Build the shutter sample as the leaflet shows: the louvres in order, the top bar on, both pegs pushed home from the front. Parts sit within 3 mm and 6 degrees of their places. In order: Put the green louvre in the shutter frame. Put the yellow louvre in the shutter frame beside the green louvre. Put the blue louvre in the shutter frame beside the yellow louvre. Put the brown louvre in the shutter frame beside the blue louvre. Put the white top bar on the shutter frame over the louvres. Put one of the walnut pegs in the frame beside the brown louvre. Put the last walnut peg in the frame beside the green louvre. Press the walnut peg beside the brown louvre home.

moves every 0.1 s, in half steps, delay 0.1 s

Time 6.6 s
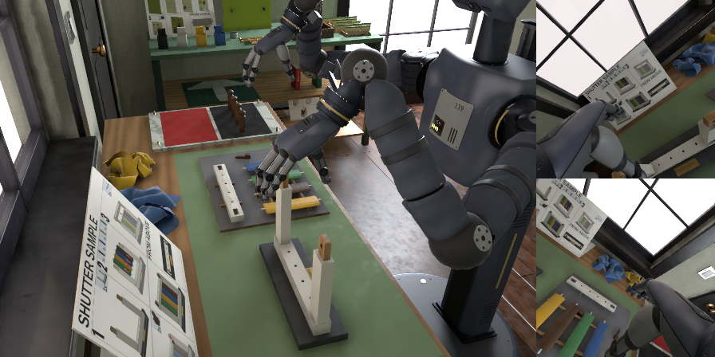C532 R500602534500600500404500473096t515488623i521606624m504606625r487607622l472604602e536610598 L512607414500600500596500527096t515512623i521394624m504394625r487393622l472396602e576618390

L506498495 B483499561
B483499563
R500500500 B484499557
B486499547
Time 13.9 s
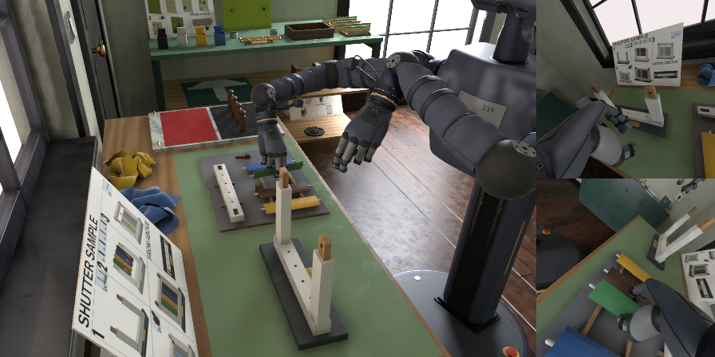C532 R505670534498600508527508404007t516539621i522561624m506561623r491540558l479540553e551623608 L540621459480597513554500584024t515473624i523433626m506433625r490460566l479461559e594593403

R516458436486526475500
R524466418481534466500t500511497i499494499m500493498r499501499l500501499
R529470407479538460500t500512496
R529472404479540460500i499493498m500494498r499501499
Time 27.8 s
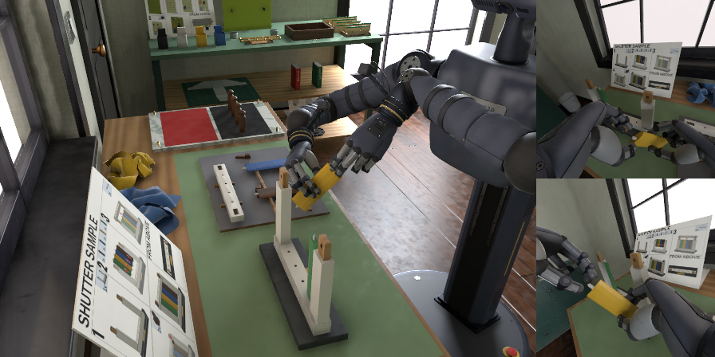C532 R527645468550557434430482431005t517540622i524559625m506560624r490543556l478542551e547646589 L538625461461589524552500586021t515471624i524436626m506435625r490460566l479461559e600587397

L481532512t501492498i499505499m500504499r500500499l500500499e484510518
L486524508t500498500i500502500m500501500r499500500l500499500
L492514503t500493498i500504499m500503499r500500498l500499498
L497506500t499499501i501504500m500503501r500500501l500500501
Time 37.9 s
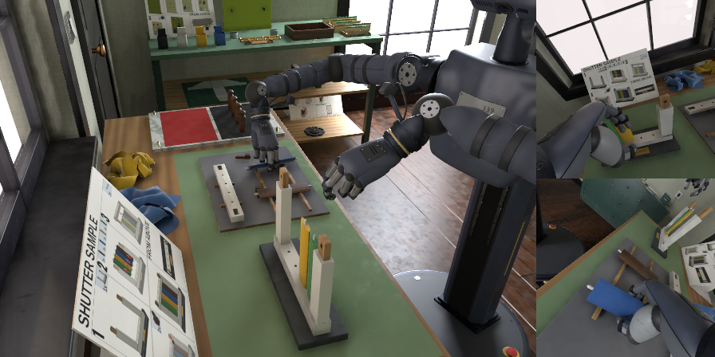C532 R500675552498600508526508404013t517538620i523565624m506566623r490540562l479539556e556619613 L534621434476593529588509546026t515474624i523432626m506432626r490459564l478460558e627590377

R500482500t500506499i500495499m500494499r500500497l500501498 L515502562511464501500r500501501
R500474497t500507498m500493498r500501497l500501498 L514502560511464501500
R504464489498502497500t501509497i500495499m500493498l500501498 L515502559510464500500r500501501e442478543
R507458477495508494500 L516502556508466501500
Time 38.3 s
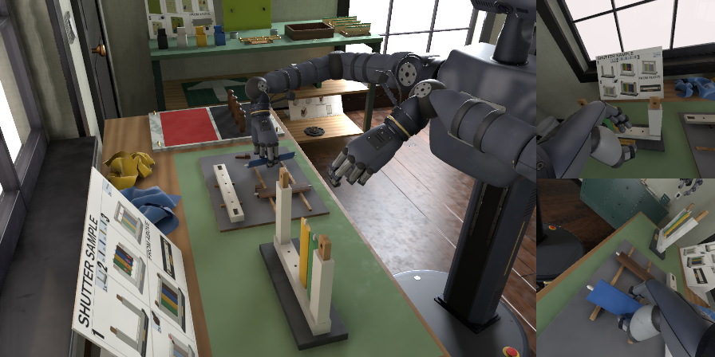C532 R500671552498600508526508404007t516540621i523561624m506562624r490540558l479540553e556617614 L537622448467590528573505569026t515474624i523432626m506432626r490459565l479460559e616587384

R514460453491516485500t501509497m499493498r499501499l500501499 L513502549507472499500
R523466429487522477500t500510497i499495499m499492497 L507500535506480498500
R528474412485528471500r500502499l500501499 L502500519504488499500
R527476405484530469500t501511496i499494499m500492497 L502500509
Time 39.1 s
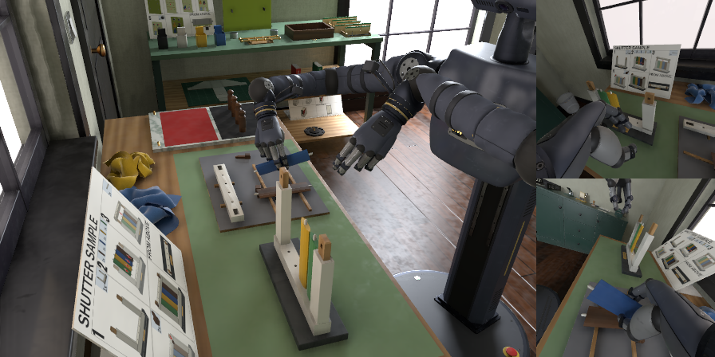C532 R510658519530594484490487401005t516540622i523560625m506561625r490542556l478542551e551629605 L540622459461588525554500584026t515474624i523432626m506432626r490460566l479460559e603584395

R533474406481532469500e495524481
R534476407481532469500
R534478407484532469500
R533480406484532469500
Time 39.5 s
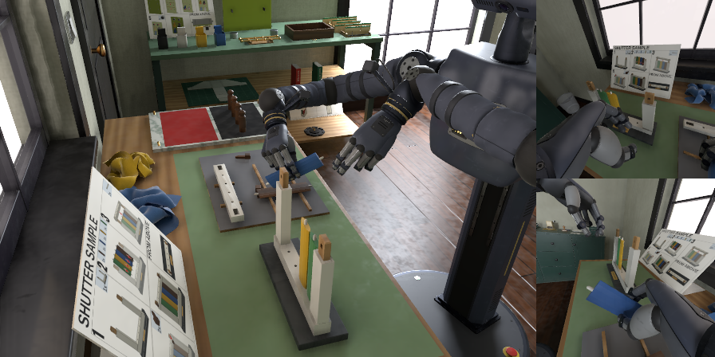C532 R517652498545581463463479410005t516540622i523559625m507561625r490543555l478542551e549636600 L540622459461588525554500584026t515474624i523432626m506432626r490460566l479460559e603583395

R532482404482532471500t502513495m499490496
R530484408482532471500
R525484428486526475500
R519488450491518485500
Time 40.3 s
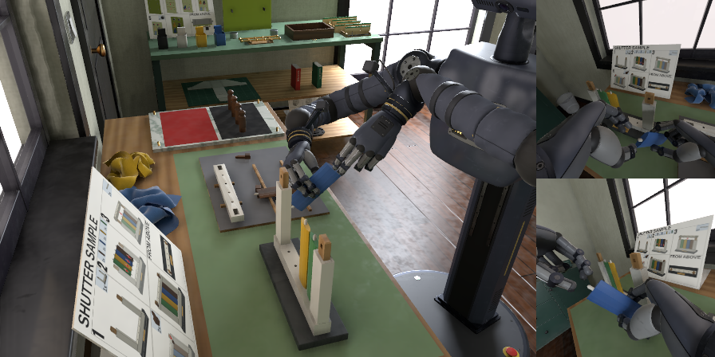C532 R527645468550557435430482431005t517540622i523559625m507561625r490543556l478542551e547646589 L540622459461588525554500584026t515474624i523432626m506432626r490460566l479460559e603583395

R500502500500500500500
hold
hold
L498504504500494500500
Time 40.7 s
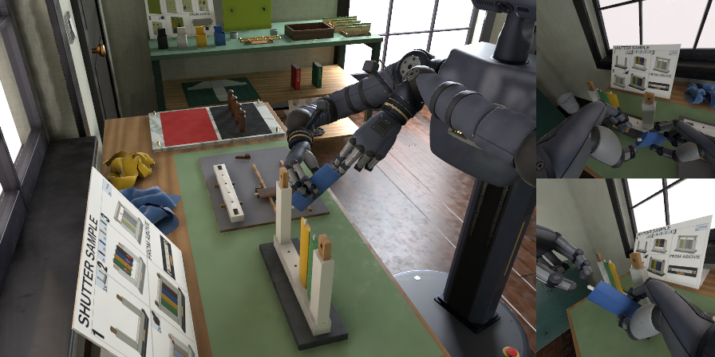C532 R527645468550557434430482431005t517540622i523559625m507561625r490543556l478542551e547646589 L540622459461588525554500584026t515474624i523432626m506432626r490460566l479460559e603584395

L495510509501488502500
Rm499489495 L489518516501480502500
L485524519502474499500t500496500i501505500m500505500
L479532519502478499500i501506500m500506500
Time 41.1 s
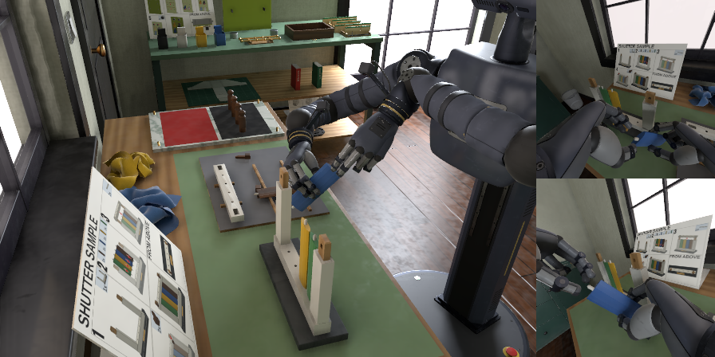C532 R527645468550557434430482431005t517540622i523559625m506561625r490543556l478542551e547646589 L538624461458588522546500589026t515474624i523432626m506432626r490460566l479460559e600584399

L478536514500488500500t500496500
L483530508500494500500i499502499m500502499e485510519
L488520504t500493498i499505498m500504498r500500498l500500499
Lt500496500i500505500m500505500r500499500l500501500
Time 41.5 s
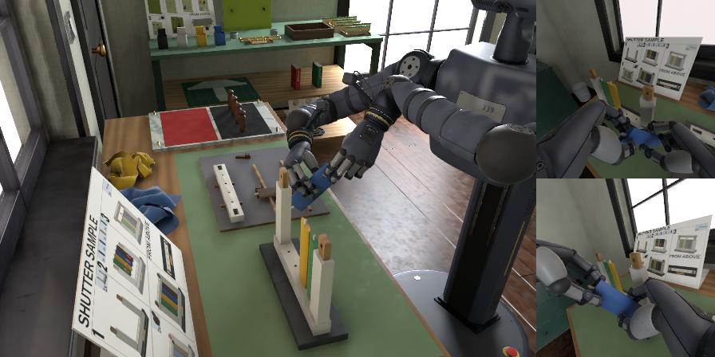C532 R527645468550557434430482431005t517540622i523559625m506561625r490543556l478542551e547646589 L534631464456588518536499593016t515470624i524438625m506438625r490460566l479460559e594587405

L498502501i500503501r500500501
Ri499495499 Lt500499501i500503501m500503501r500500501
Rt502510496i499496499m499492496 Lt500497500i500498500m500505500
R502498499t501504499i500499500m500497499 L502498499t500499500i500502500m500501500
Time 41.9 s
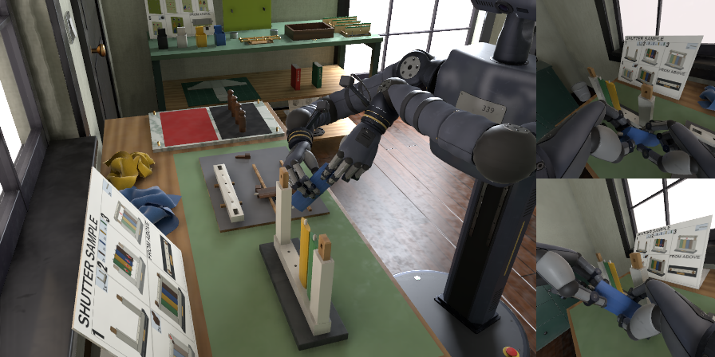C532 R527645468550557435430482431005t516540622i523559625m506561625r490543556l478542551e547646589 L533632464456588518536499593008t515466624i524443626m506443626r490460566l479461559e593588406

R503498498t500499500i500501500m500501500 L502498496t501492497i499506498m500504497r500500499l500499499
R502496496t500498500i500502500m500502500 L501498494t501485495i498510497m500507496r500500497l501499498
R499494496t500497500i500503500m500503500 L502498493t502481493i498510496m499509495l501499497
R488488501t500496500i500504500m500504500 L508500494r500500497
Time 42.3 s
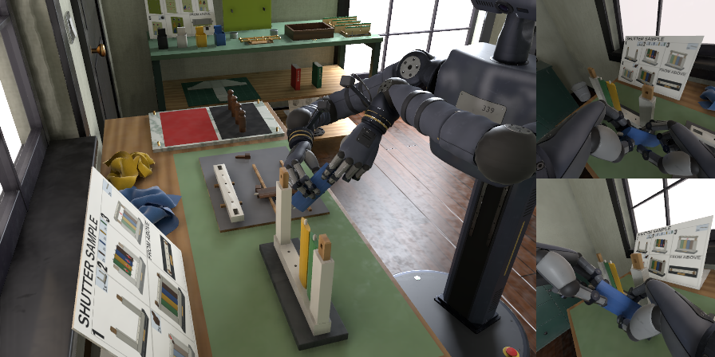C532 R527645468549557435430482431009t516538622i523562625m506563625r490543556l478542551e547646588 L533632464456588518536499593005t515464624i523444625m507444625r490460564l479460558e594588405

R477482510501498502500t499485501i500512500m500511500r500498503l500499504 L509504493498502501500t502481493m499509496r500500497l500500498
R467482523503492508500t499477502i500519500m500517500r500499503l500499503 L509506488496508498500r500500497l500500498
R463488534508484514500t499480501r500498506l501498505 L505506484492516493500r500500497l500500498
R469504545513476523500l500500503 L496500475489524489500
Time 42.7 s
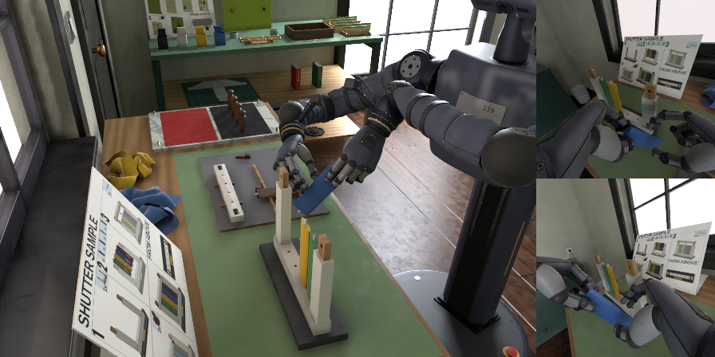C532 R522642471550560438433481428043t515520624i523578625m506578625r490542559l478540554e545644588 L535633461458589518540501592004t515464624i523444625m506445625r490460561l479460555e595588403

R477518556517468532500t500495500r500500502l500500503 L488496471483530485500r500499497l500499498
R484528564521462537500r500500502 L483494468482536484500
R486532564522460538500r500500502l501500502 L481492466481538482500e524480479
R486536564522460538500 L483492468479538483500r500499499l500499498e522476483
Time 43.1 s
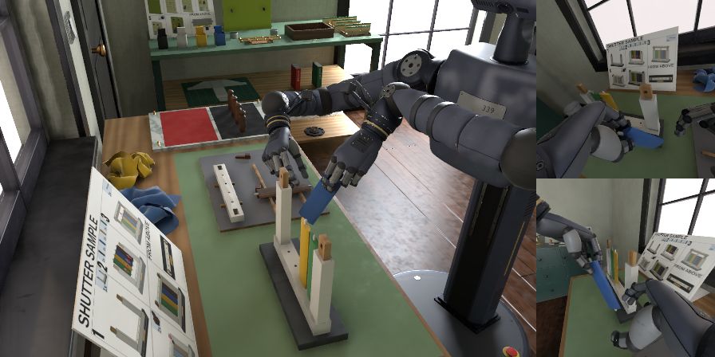C532 R517647485546579460459479411055t515512624i523582625m506582625r490541563l478540557e543639590 L532633455473595515561505579004t515464624i523444625m506445625r490459558l478459552e600586398

R486538564522460538500r500500502 L481490469479538483500
R486538564522458538500l500499501 L481492469480540480500
R486538567522458541500 L480492468481540482500r499499499
R488538565521460540500r500500501 L480494468479538483500
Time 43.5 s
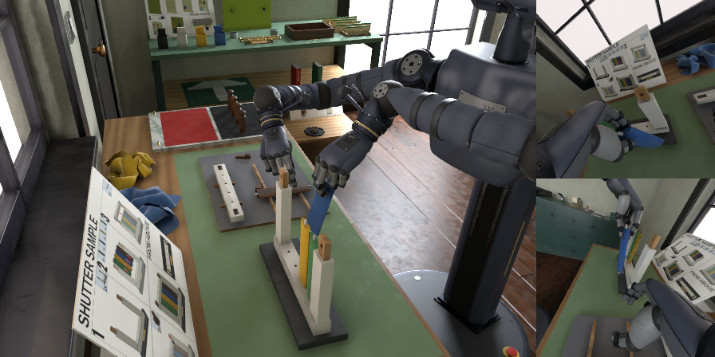C532 R513656500528595486494488401056t515512624i523582625m506582625r490541565l478539559e542635592 L529631447490599505582506556004t515464624i523445625m506445625r490458557l478458551e604582395

R492538562521462537500 L483496468479538483500
R494530551519470531500 L481496466483532485500
R494522538514478522500 L479498463487526490500
R497514522508486514500 L477504464492518493500
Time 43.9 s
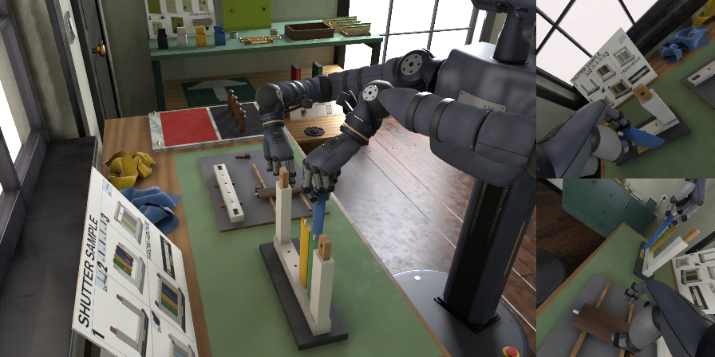C532 R510663513504600505520504402056t515512624i523582625m506582625r490541566l478539559e544631597 L525630440501600492595501533004t515464624i523445625m506445625r490458556l478458551e605581394

R499508511503492508500 L480508468495510496500e503500498
L486506475
L491504485
R500498500
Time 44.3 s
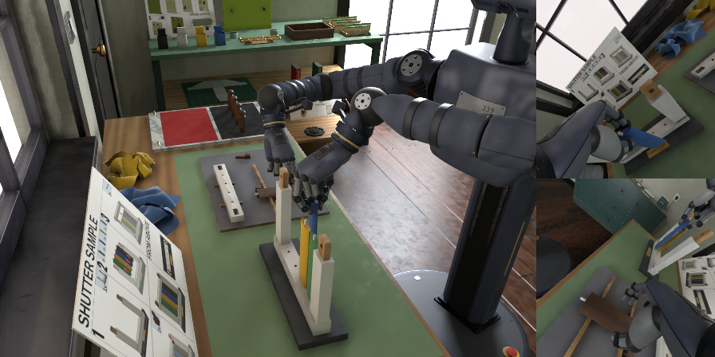C532 R510665516498600508525508404056t515512624i523582625m506582625r490541566l478539559e544630598 L521632433503599488597500526004t515464624i523445625m506445625r490458556l478458551e606581393

L499500498
hold
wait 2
L492500496498498501500
L481500492
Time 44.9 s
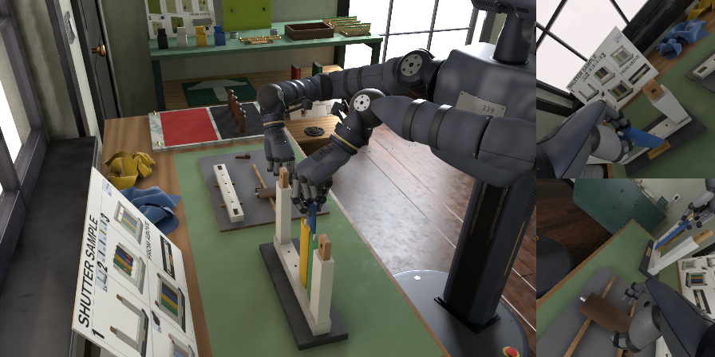C532 R510665516499600508525508403056t515512624i523582625m506582625r490541566l478539559e544630598 L520632433503599488597500526004t515464624i523445625m506445625r490458556l478458551e606582393

L470500491500498503500
L466502489
L475504491
L490504497
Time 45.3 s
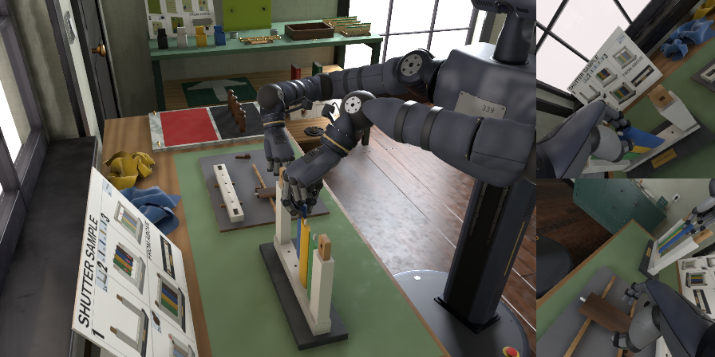C532 R510665516499600507525508403056t515512624i523582625m506582625r490541566l478539559e544630598 L514632430502599488596502528004t515464624i523445625m506445625r489458556l478458551e603583395

hold
L500500500
hold
hold
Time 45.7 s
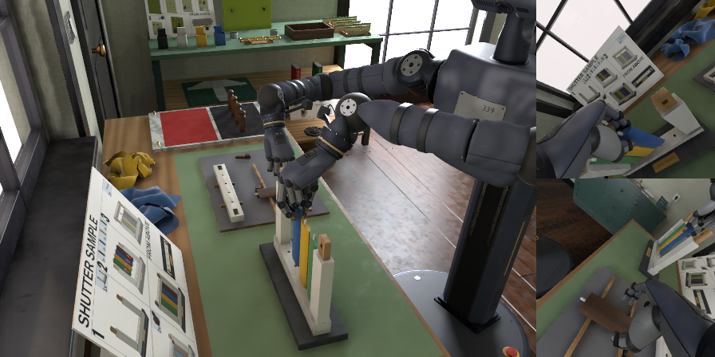C532 R510665516499600507525508403056t515512624i523582625m506582625r490541566l478539559e544630598 L513633430502599488596502528004t515464624i523445625m506445625r489458556l478458551e602583396

hold
L502500499
L500502497501500502500
hold
hold
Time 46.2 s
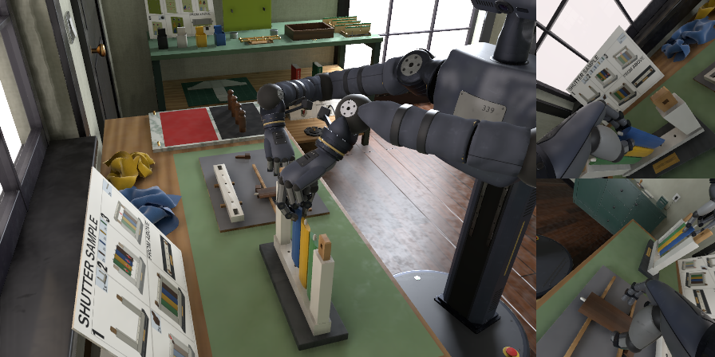C532 R510665516499600507525508403056t515512624i523582625m506582625r490541566l478539559e544630598 L513633430501599488596502528004t515464624i523445625m506445625r490458556l478458551e603584396

L500502500502498499500
L502506499
L500510500500500500500
L500510500
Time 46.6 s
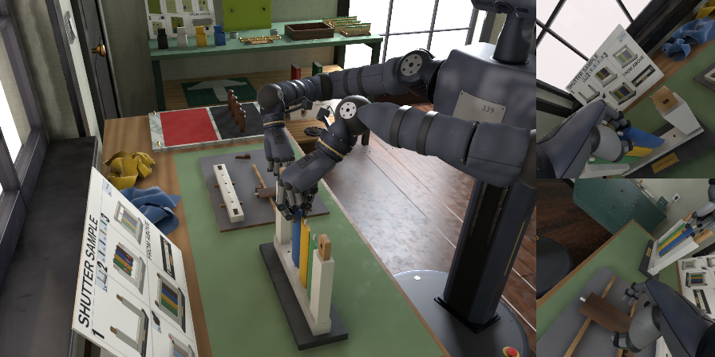C532 R510665516499600507525508403056t515512624i523582625m506582625r490541566l478539559e544630598 L513634430501599489596502528004t515464624i523445625m506445625r489458556l478458551e603584396

L501510502
L503508500
L502508499
L500508497
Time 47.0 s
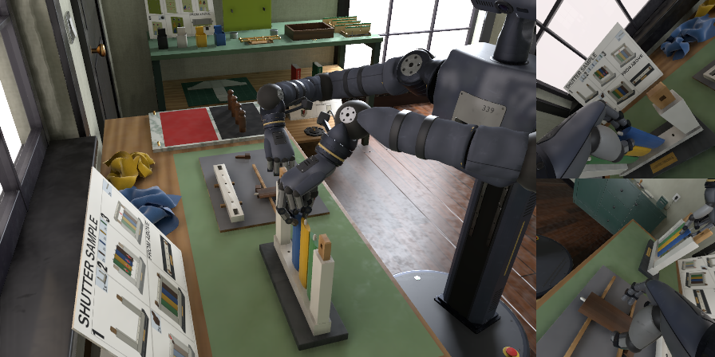C532 R510665516499600507525508403056t515512624i523582625m506582625r490541566l478539559e544630598 L513636430501599489596502528004t515464624i523445625m506445625r489458556l478458551e602585395

hold
L500504500
hold
L500500500
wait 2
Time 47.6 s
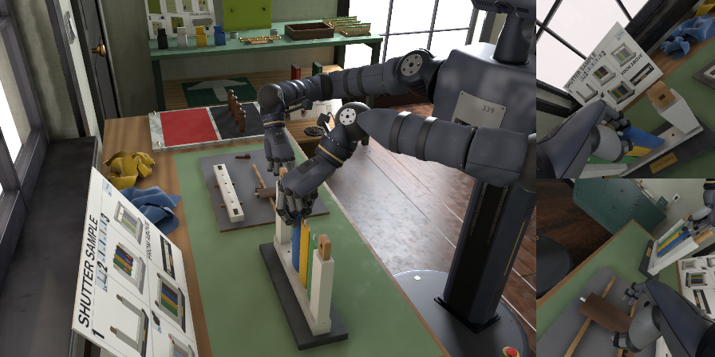C532 R510665516499600507525508403056t515512624i523582625m506582625r490541566l478539559e544630598 L513637430501599489596502528004t515464624i523445625m506445625r489458556l478458551e602586395

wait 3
Lt501482493
R500508500 Lt500491497i499504498m500504498
R500518500 Lt500501500i500499500m500499500
R502530499500498500500 L500494500t500502500i500498500m500498500
R502538499 L500484500t500503500i500497500m500497500
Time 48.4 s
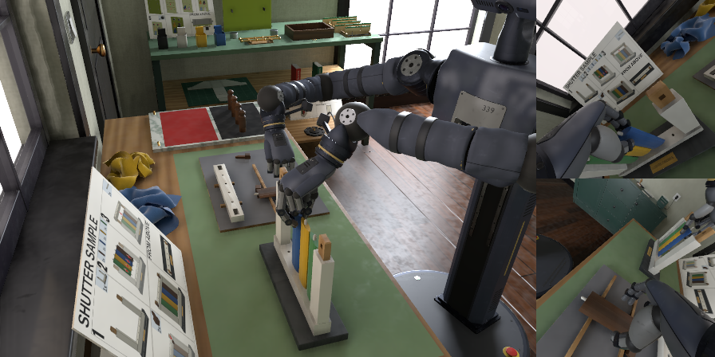C532 R510667516499600508525508403056t515512624i523582625m506582625r490541566l478539559e545630598 L513637430501599489596502528006t515465624i523444625m506444625r489458556l478458551e602586395

R500538500 L502464499t500503500i500497500m500497500
R498532501500500503500t500504500i500496500m500496500 L507446502t500508500i500491500m500491500r500501502l500501502
R498520501t500505500i500495500m500495500 L522444506t500506500i500491500m500491500r500501504l500501503
R500510500t500509500i500492500m500491500 L537452509r501503505l501503504
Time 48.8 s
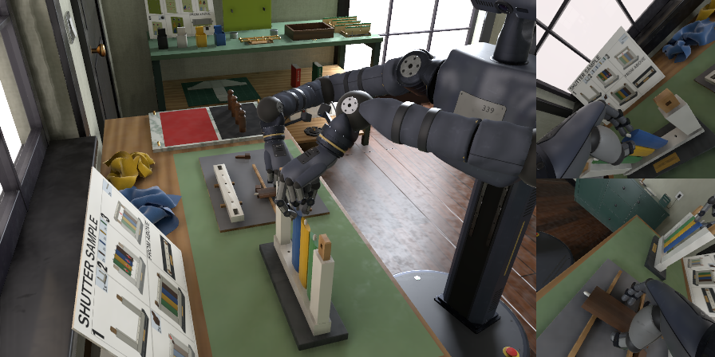C532 R510675516498600507526508404054t515512624i523581625m506581625r490541566l478539559e546633598 L513630430501599489596502528016t515470624i523439625m506439625r490458557l478459551e603583395

Rt500501500i500499500m500499500l501500500 L551468516503496500500r500501506l501501505
R498502501t500506499i500496500m500497499r500500499l501500499 L558482526505492504500e529478482
R498498501t501514498i500493499m500494498r500500497l501500497 L553492532511486507500r500499503l500500503
R500496503t501520496i499489499m500490498 L541496534515482509500r500500502
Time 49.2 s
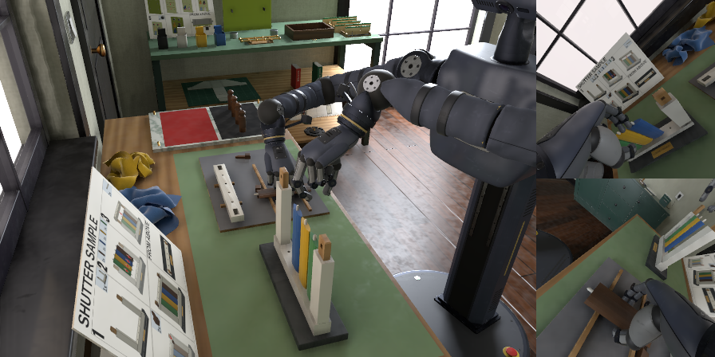C532 R510675515498600507526507404043t515518624i524577625m506576625r490541566l479539559e546633598 L524622433500600491595503531026t515474624i523432625m506432625r490460564l478460557e609578392

R500492500r500500497l501500497 L529500533519476511500r500500502l500500502
R500490500t501512497i499491499m500492499r500500497 L523502533520472512500l501500501
R500490500t500508498i500493499m500493499l501501498 L520502535520472512500
R500490500t500507499i500494499m500494499r500500497l500500498 L520502535521474514500
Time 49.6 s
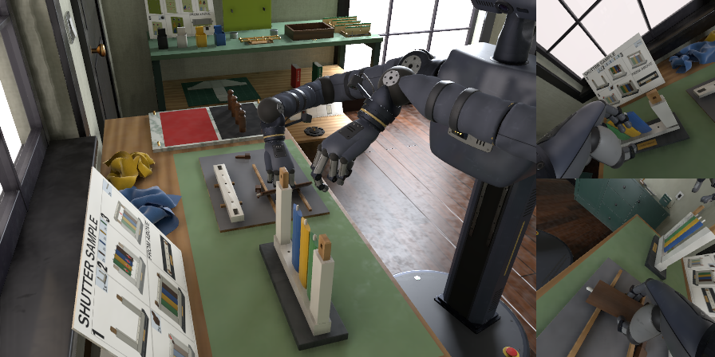C532 R509674516497600507526508404013t516538620i523565624m506565623r490540562l479539555e546633598 L531622441491600503588506548026t515474624i523432625m506432625r490460566l478461559e610578390

R500482500t500506499i500494499m500494499l500500498 L520502535521474514500
R502470499499500498500t500507498i500494499r500501497l500500498 L520502532520472512500
R504460489498506494500t500509497m500494499l500501498 L519502534520472512500e487500510
R506454478493512488500t501510497i499494499r500501498 L519502534519472515500
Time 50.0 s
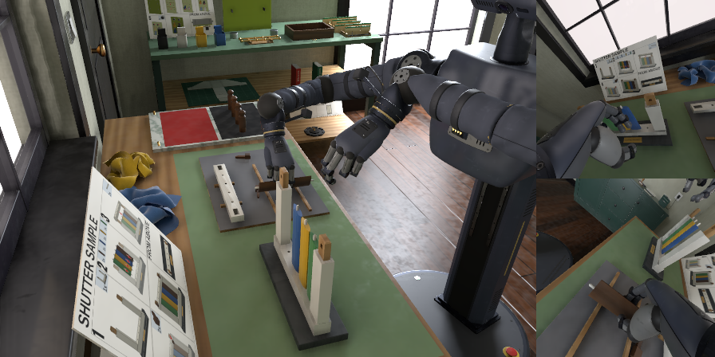C532 R510670516498600507526507404006t516539621i523561624m506561623r490540559l479540553e545632598 L535622449479597516575506566026t515474624i523432625m506432625r490460566l479461559e609580391

R512458460487522477500t501511496m499494498r500501498l500501499 L517502532518474514500
R517466444481534466500t501512496i499493498l500501499 L516502531519476511500
R522470434479540460500m500493498r499501499 L513500523515480509500
R526472432478542459500r499502499l500501500 L509502518511486507500
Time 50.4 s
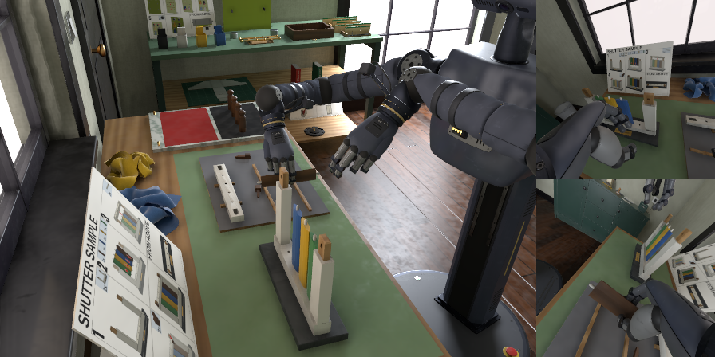C532 R513661507515599497509495401005t516540622i523560625m506560624r490542556l478541551e543633595 L538622457465591524560502580026t515474624i523432625m506432625r490460566l479461559e606581394

R526472429476542460500t501513495i499492498m500493498
R526472429476542460500 L502500503501498502500
R526472429476542460500
R527472431476542460500t501515494i499492497m499493497
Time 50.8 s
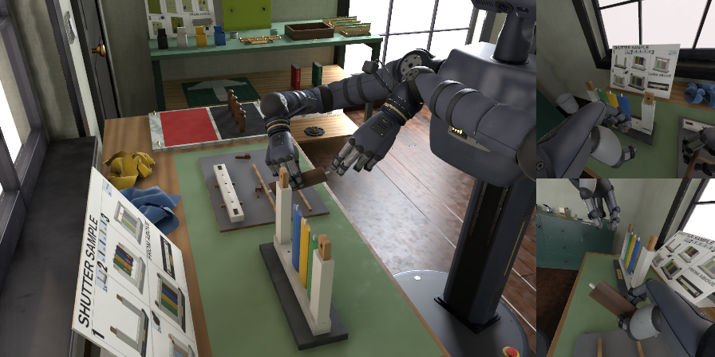C532 R519654490539587472474481405005t517539622i523560625m507559624r489543556l478542551e544639592 L539622459460588525554500584026t515474624i523432625m506432625r490460566l479461559e604582395

R528474435479540460500
R528478438479540463500
R523480449481532469500
R517486464487522477500
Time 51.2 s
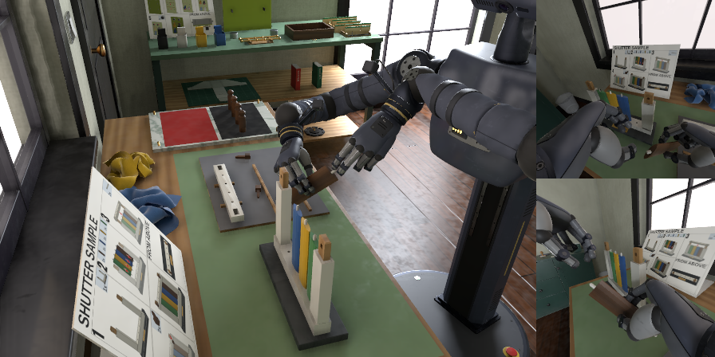C532 R525648474549567444441479422005t517539622i523560625m506559624r489543556l478542551e547645590 L539622459460588525554500584026t515474624i523432625m506432625r490460566l479461559e604582395

R508492478493514488500
R505496491495508494500e500500500
R503498498
hold
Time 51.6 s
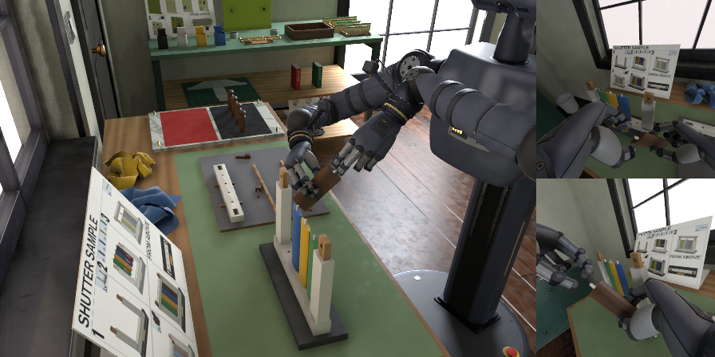C532 R527645468549557434430482431005t517539622i523560625m506559624r489543556l478542551e548647589 L539622459460588525554500584026t515474624i523432625m506432625r490460566l479461559e604582395

hold
hold
L497506502500500497500
L492514503499502496500t500497500i500504500m500504500
L486522508t500496500i500505500m500505500
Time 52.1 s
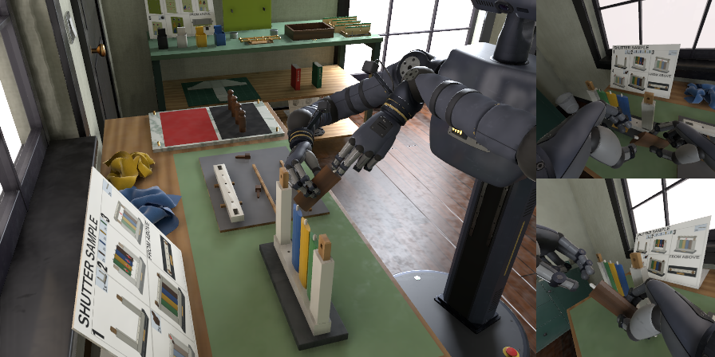C532 R527645468549557434429481432005t517539622i523560625m506559624r489543556l478542551e548647589 L539623460461589525554500584026t515474624i523432625m506432625r490460566l479461559e604582395

L480530510499502496500i500505500m500505500
L479534512t500497500e482510516
L480534510499502498500t501497499i500502499m500502499r500500499
L488524507t500499500i500501500m500501500r500501500
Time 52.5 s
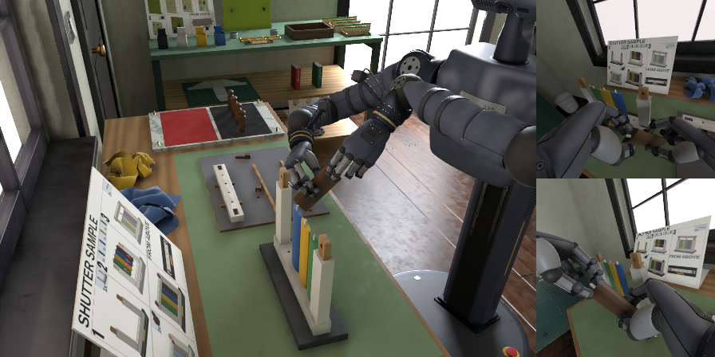C532 R527645468549557434429481432005t517539622i523560625m506559624r489543556l478542551e548647589 L535629462464590525555498583017t515470624i523437625m506438625r490460566l479461559e600584398

L494514505t500498500i500502500m500502500r500500499
L498506504t501493498i500504499m500504498r500500498l500500498
Lt500497501i500504500m500505500r500500501l500500501
Li500503501r500500501l500500501
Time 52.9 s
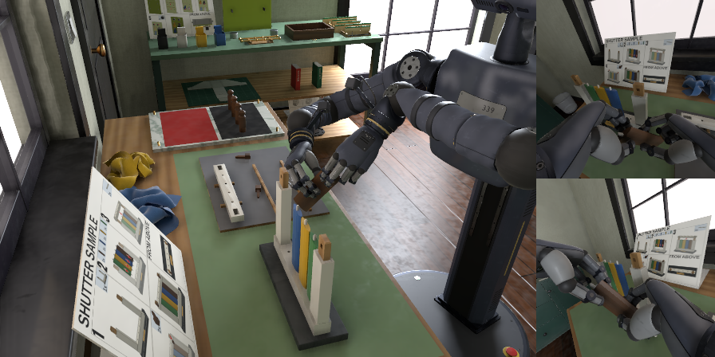C532 R527645468549557434429481432005t517539622i523560625m506559624r489543556l478542551e548647589 L533633463465590525556499583010t515466623i523440625m506440624r490460565l479461559e599586399

Rt501512496i499494498m500494498 Lt500505501i500497501m500500501
R502498496t500504499i500498500m500498500 L500498497t501494498i500501499m500500499r500500499l500500499
R502496493t500499500i500501500m500501500 L502498496t501484495i499508497m500507497r500500497l500500497
R501496494t500498500i500502500m500502500 L502496496t502479493i498512497m500510496l501500497
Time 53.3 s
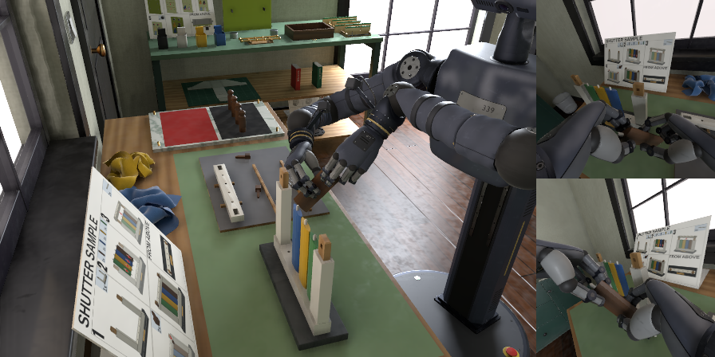C532 R527645468549557434429481432006t516539623i523560625m506560625r489543556l478542551e548647589 L533633463465590525556499583009t515466624i524441625m506442625r490460566l479461559e599586399

R499494498t500497500i500503500m500503500 L501496494i498510497r500500497
R488488504t500496500i500504500m500504500 L505500494r500500497l501499498
R474482512503500500500t499486501i500512500m500512500r500498504l501498503 L508504491500502500500l501499498
R458482528506504501500t499481501i500515500m500516500r500499503l500499503 L506506488495506496500r500500497l500500498
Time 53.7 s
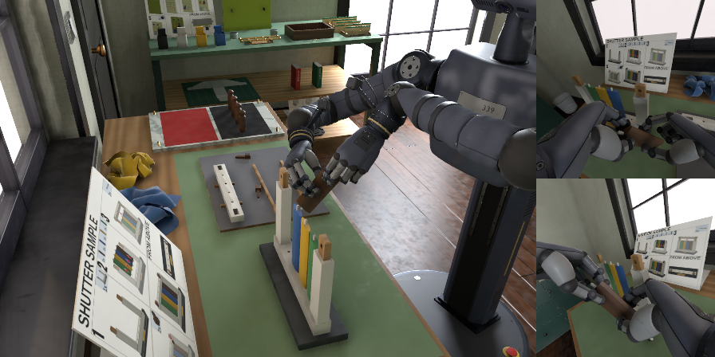C532 R527644468549557434429481432013t516535623i523564625m506563625r489543556l478542551e547646588 L534632462464590525556499583004t516463624i523443625m507444625r490460562l479461556e600586398

R445488540507508499500t499484501r500498506l501498505 L502504486491512495500l500500498
R435502550511514501500r500499504l500499503 L490498487487522490500r500499497l500500498
R433518557515518503500t500496500i500502500r500500504 L480494488482528486500
R430528560518520504500r500500502l500500502 L473490485478532484500r500499498l500499498
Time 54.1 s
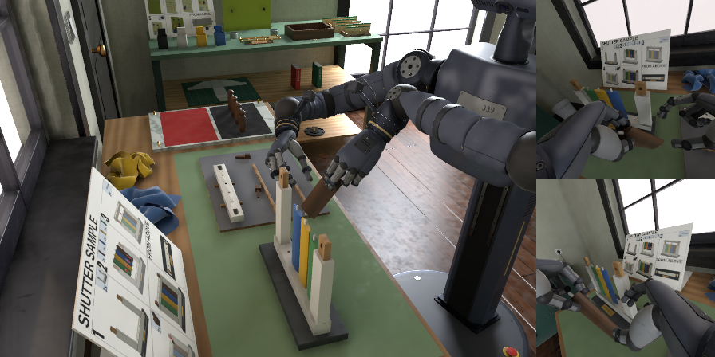C532 R515642476545561435425485435047t515517624i523578625m506579625r490541562l478540556e546641592 L534633459471593523564501577004t516463624i523443625m507444625r490460559l479460553e602586396

R427534559520522502500r500500502 L472490487475536484500e499474511
R427534559520522502500r500500502l501500502 L472492487474536482500
R428534561520522502500r500500502 L472492487475536484500r500499499l500499499
R428534561521524504500l501500501 L473492485476536483500
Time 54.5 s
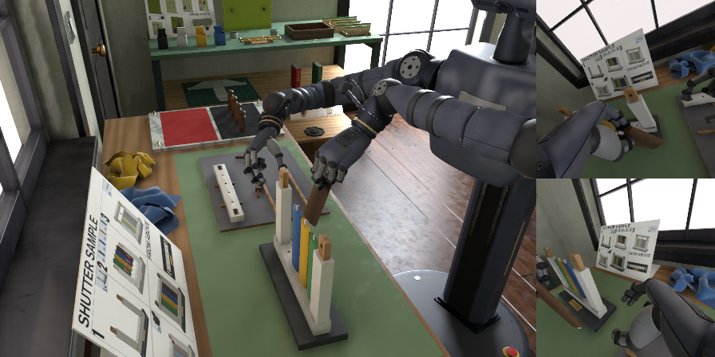C532 R499649490533571437416492446049t515515624i523579625m506579625r490541565l478539558e547635598 L528632455488599510582505557004t516463624i523443625m507444625r490459557l478459551e601581398

R430534560521524504500r500499501l500500501 L473492485476534483500
R431532561521522504500 L474494482479530486500r499498499
R431532561521522504500 L473498475484524489500
R437528552518520504500 L475504471491516495500
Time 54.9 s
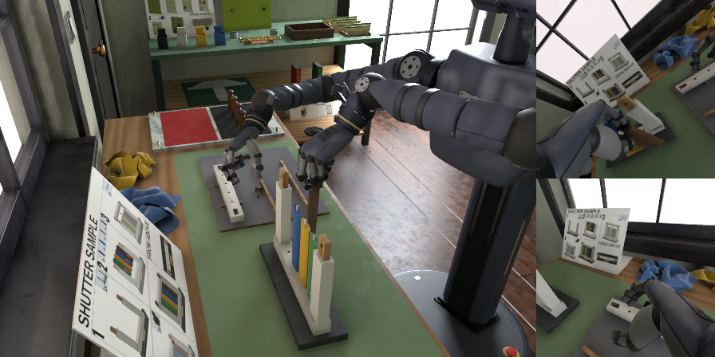C532 R482657504521580444408497461049t515515624i523579625m506579625r490540566l478539559e547632600 L523630451501600494594501534004t516463624i523443625m507444625r490458556l478458551e599579401

R446524542516516501500 L477508470495508496500
R464518528511512501500 L483506475
R478510517507508502500 L489504486498500501500
L497500492
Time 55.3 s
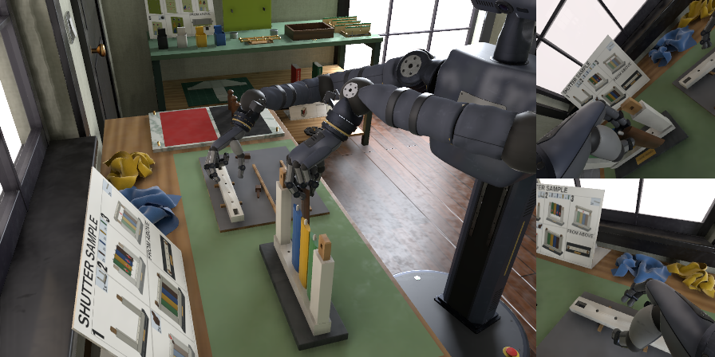C532 R470663514514586452404500473049t515515624i523579625m506579625r490540566l478539559e546631599 L518631445504599489597499526004t516463624i523443625m507444625r490457556l478458551e599580401

R498500501
hold
L500500500
hold
L492500496502500503500e500498500
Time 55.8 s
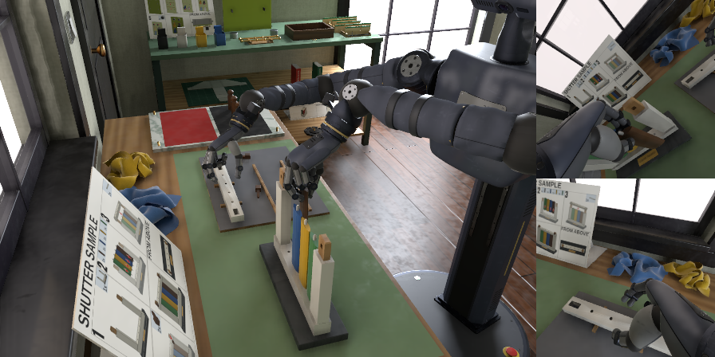C532 R469663515513587453403500474049t515515624i523579625m506579625r490540566l478539559e545631599 L517631444503599488596500526004t516463624i523443625m507444625r490457556l478458551e599581401

L481500489502500506500e500498500
L472500487
L467502487500500503500
L477502493
